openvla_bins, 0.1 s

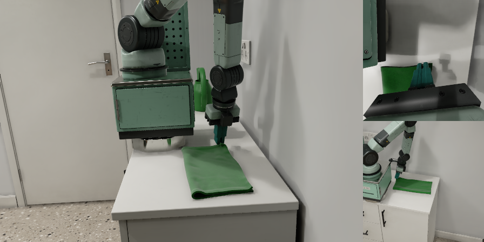R 122 58 1021, -3 84 54, 97 -12 23, 3. Camera 1174, -5 -96 -27

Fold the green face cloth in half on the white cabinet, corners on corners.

128 129 128 128 128 128 8
